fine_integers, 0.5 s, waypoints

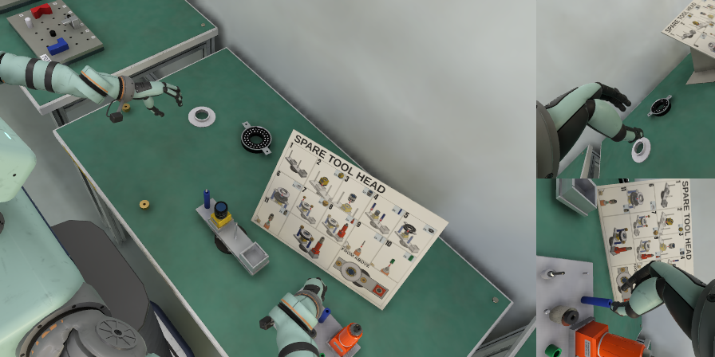R 452 -341 119, 27 -37 -89, 81 58 0, 15, tips 13 20 104, 13 58 105, 5 36 63. L 478 277 212, 39 -21 -89, -88 19 -43, 43, tips 12 -11 105, 20 -67 105, 5 -67 105. Base. Camera 92 -428 1080, 42 36 -83, 75 -66 10
45189,-34141,11862,12372,24079,-2937,1491,1295,1978,10431,1269,5817,10535,545,3643,6253,47781,27716,21175,-17777,22765,-6208,4282,1230,-1147,10489,2004,-6688,10545,531,-6691,10530,0,0,0

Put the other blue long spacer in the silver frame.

46402,-35971,7318,12375,24089,-2939,1510,1278,1966,10431,1268,5788,10535,542,3652,6272,47776,27724,21170,-17778,22766,-6208,4281,1234,-1157,10490,2005,-6684,10547,617,-6736,10548,3,-2,-2
